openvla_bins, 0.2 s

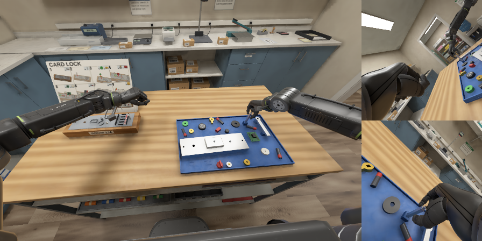R 357 -29 649, 0 67 74, -9 -74 67, 11, tips 13 23 104, 13 57 105, 5 36 62, -8 34 56, -18 33 50. L -153 -86 582, 59 23 77, -67 68 31, 0, tips 29 -55 85, 17 -35 54, 4 -34 54, -8 -32 49, -19 -32 46. Base. Head -5 48. Camera 547, 0 -67 -75

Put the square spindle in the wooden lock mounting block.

128 128 128 128 128 128 19 128 130 128 128 126 128 128 128 128 128 128 128 128 128 128 128 128 128 128 128 128 0 128 128 128 128 128 128 128 128 128 128 128 128 128 128 128 128 128 128 128 128
